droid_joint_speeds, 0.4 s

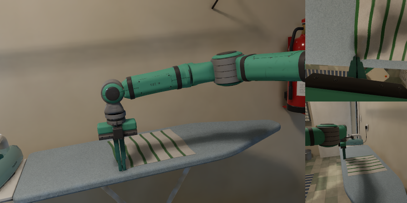R joints -60 86 -94 68 -93 84 -92, 40 723 893, 0 0 -100, 64 -77 -1, 2. Camera -664 150 1354, 83 50 -25, 49 -87 -9

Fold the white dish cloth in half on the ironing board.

[0.02, 0.01, 0.00, 0.03, 0.00, 0.01, 0.01, 0.99]
